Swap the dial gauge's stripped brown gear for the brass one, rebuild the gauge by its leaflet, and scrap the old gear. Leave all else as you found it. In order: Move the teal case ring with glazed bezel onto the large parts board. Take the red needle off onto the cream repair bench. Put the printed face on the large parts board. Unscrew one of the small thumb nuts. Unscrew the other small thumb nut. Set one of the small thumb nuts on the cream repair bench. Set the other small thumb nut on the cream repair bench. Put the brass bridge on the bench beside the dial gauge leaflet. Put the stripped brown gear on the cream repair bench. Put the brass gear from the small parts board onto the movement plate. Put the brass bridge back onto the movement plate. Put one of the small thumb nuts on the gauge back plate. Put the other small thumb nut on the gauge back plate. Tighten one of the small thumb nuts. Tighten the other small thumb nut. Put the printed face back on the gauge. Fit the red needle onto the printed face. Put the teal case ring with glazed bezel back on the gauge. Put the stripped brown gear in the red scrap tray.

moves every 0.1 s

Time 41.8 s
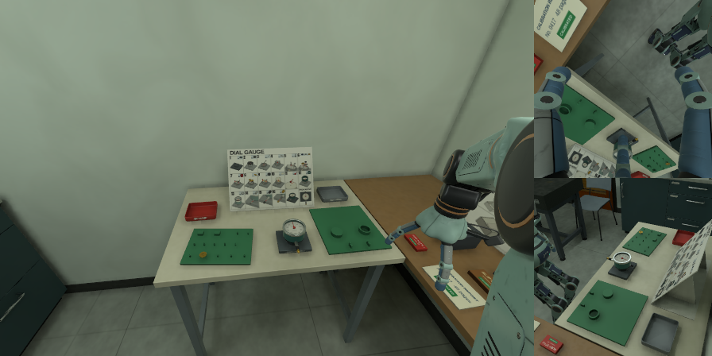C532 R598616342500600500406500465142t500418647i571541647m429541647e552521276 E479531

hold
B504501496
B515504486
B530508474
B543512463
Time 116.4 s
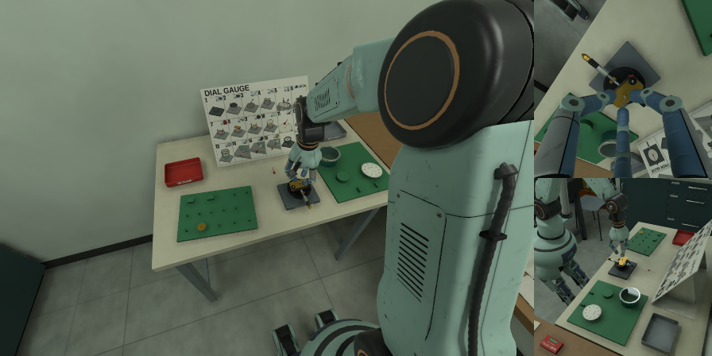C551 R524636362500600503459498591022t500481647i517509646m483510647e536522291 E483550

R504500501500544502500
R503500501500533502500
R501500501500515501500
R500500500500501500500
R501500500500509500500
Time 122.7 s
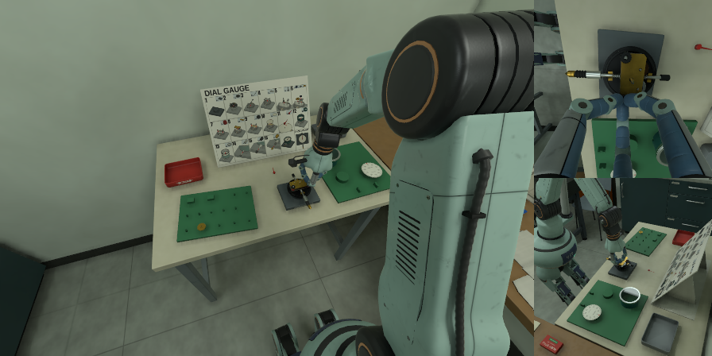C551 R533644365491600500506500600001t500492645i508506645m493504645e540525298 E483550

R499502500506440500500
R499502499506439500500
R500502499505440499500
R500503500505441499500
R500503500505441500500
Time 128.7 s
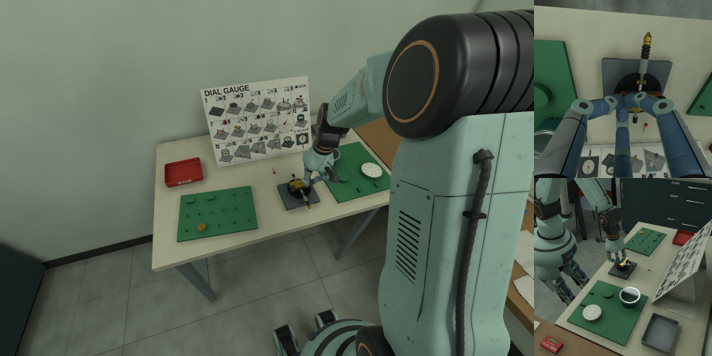C551 R533643365491600500401491507001t500493645i507505645m491504645e540525298 E483550

R499502500505440500500
R499502500505440500500
R500503500505440500500
R500503500505448500500
R500501500501491500500t500499500i500499500m501500499
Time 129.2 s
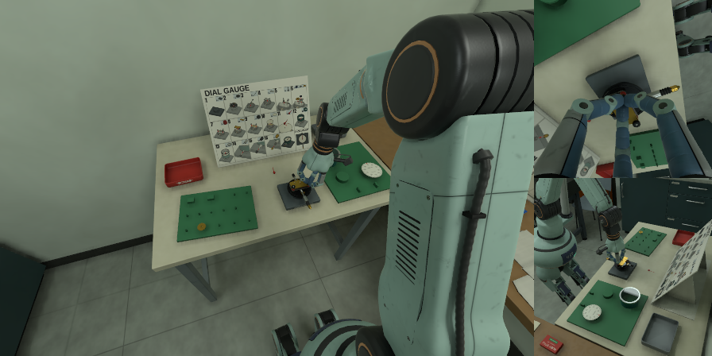C551 R533643365491600501446496416001t500493645i507505644m492504645e540525298 E483550

R500500500497534500500t500494501i504501501m497503500
R499499500495555500500t500491502i507503502m494504502
R499498500495558501500t500491502i507504502
R500498500495558501500t500495501
R501498500495559500500
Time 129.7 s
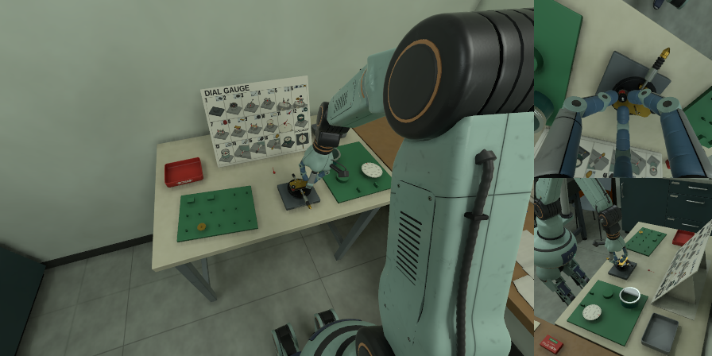C551 R533643365491600501401491489017t500483647i514508646m486508647e540525297 E483550

R500499500495559500500
R500500500495559500500
R500500500495559501500
R500500500495559501500
R500500500494559500500
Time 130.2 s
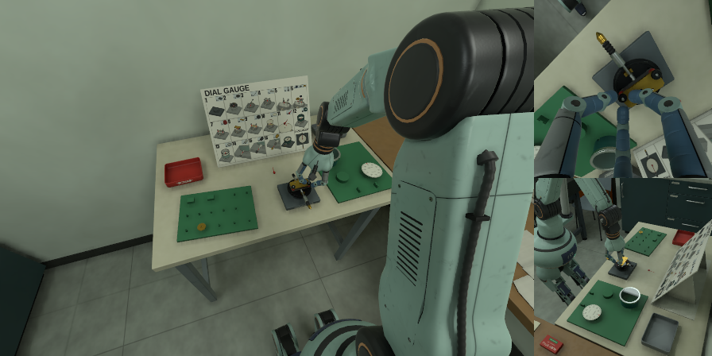C551 R533642364491600501447495585018t500483647i515509647m486508647e540525297 E483550

R500500500494558500500
R500500500495559500500
R500500500495560500500
R500500500495559501500
R500500500495558501500
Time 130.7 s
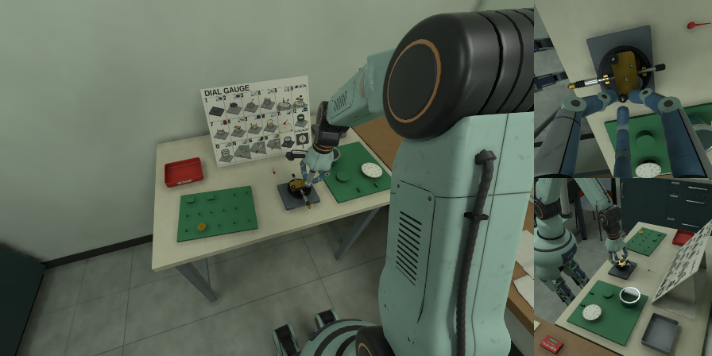C551 R533642365491600500552504586018t500483647i515509647m486508647e540525297 E483550

R500501500495560500500
R500502500495560500500
R500503500495558500500
R500503500495558500500
R500502500495560500500
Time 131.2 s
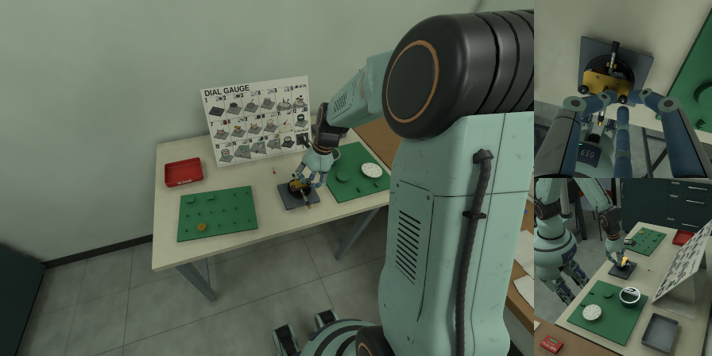C551 R533643365491600500599509491018t500483647i515509647m486508647e540525298 E483550

R500502500495560500500t500505500i496498500m505497500
R500501500495559500500
R500500500495555500500t500505500i495497500m505497500
R500500500497535500500t500505500i495497500m501500499
Rt500501500i499499500m502498499
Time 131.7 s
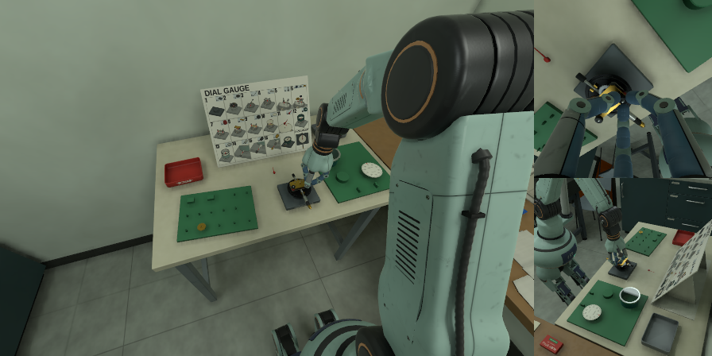C551 R533644365491600500548504413009t500488647i512506647m490507648e540525298 E483550

Rt500504498i495498497m506495497
Rt500505497i493497496m508494496
R500501500501496500500t500503498i495498497m505496497
R500501500502475500500t500503498i495498497m505496497
R500501500504453500500t500504498
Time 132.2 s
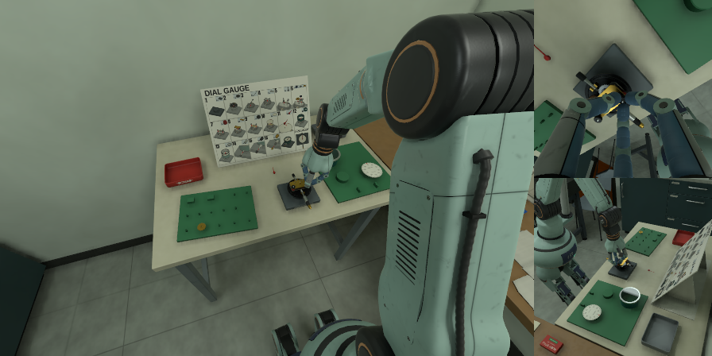C551 R533644365491600500560506420007t500488646i510506646m491505647e540525298 E483550

R500501501505442500500i494497497m506496497
R500500500505441500500m507497497
R500501500505441500500
R499501500505441500500i496497498
R499501501505440500500m507499497
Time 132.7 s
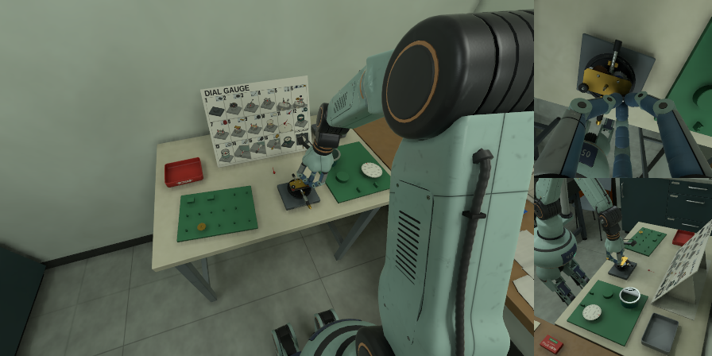C551 R533644364491600500598509518004t500491645i509506646m491504646e540525298 E483550

R499501501506441500500i496496498
R500502501506441500500i497496498m507500497
R500502501505441500500i497497498m506498497
R499502500505441499500
R499502500505441500500
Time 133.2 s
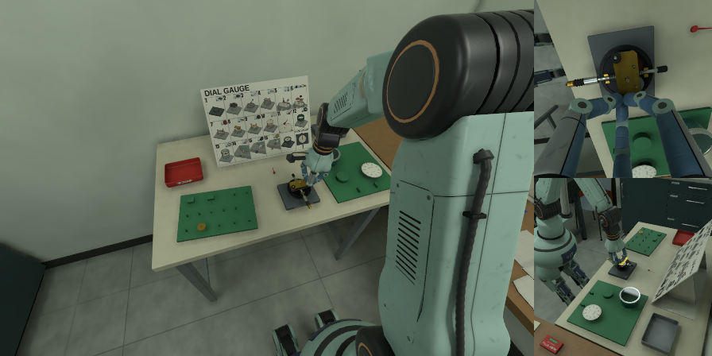C551 R533643365491600501527501596002t500491645i508505645m491503646e540525298 E483550

R499502500505441500500
R499502500505440500500
R499502500505442499500
R499502500505440499500
R500502499505441500500
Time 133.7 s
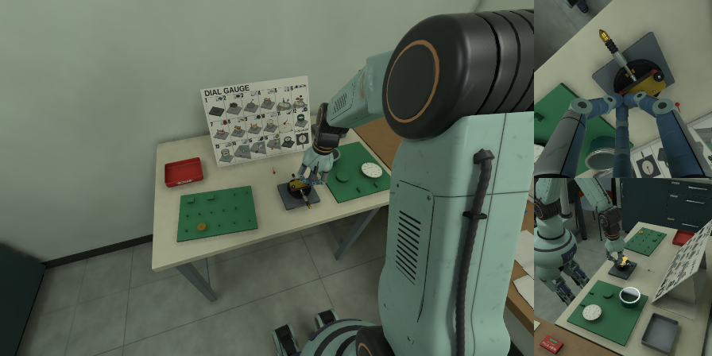C551 R533643365491600501426493567002t500491645i508505645m492503646e540525298 E483550

R500502499505441500500
R500502500505441499500
R500503500505441499500
R500503500505441500500
R500503499505441500500
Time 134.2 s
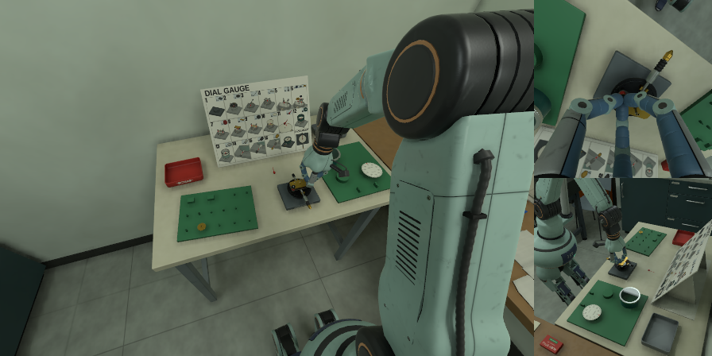C551 R533643365491600501407492463002t500491645i508505645m492503645e540525298 E483550

R500503500505440499500
R500502500504449499500
R500501500501490500500t500499500i499499500m503500499
R501500500497535500500t500495501i504502501m497503500
R501499500495555500500t500492502i506504502m493505501
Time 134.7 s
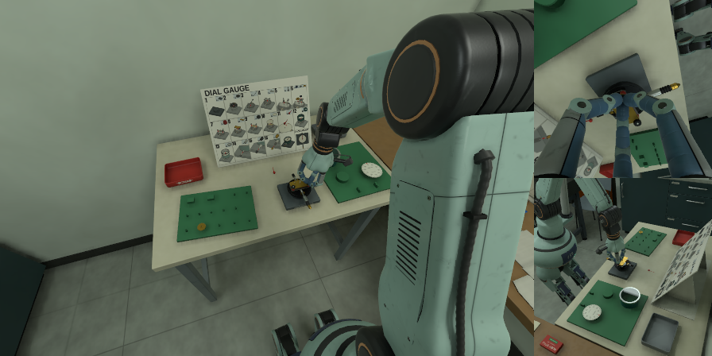C551 R533643365491600500430494429003t500490645i508505645m492504645e540525297 E483550

R500498500495559500500i507504501m492505501
R500498500495559500500i504502501m495503501
R500499500495560500500t500499500
R500499500495559501500
R500500500495560501500
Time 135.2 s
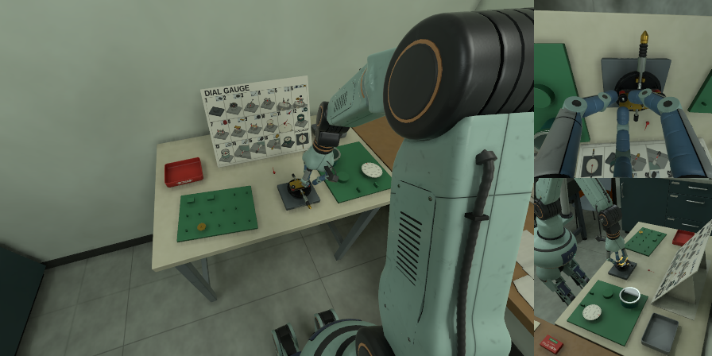C551 R533642364491600501406492532018t500483647i515508647m485508646e540525297 E483550

R500500500495559500500
R500500500495559500500
R500500500495558501500
R500500500495559501500
R500500500494559500500
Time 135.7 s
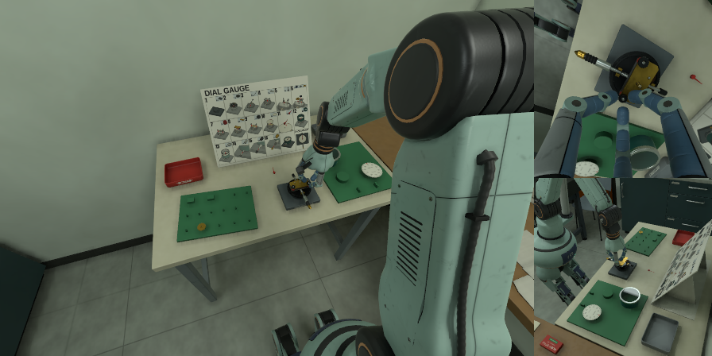C551 R533642364491600501488498599018t500483647i515508647m485508646e540525297 E483550

R500499500495559500500
R500500500495559500500
R500500500495558501500
R500501500495559501500
R500502500495560500500
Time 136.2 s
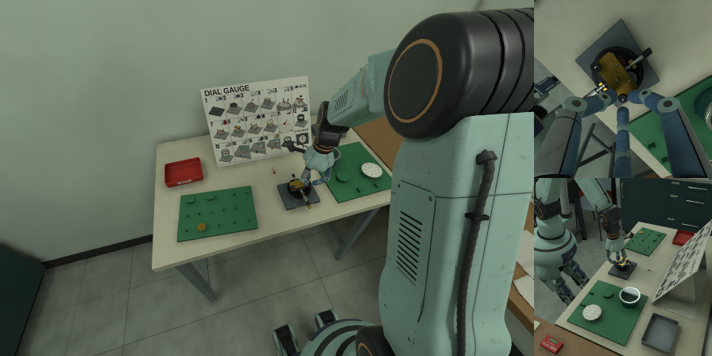C551 R533642365491600500583507555018t500483647i515508647m485508646e540525297 E483550

R500503500495560500500
R500503500495558500500
R500502500495558500500
R500502501495559500500t500505500i496497500m504498500
R500501500495559500500
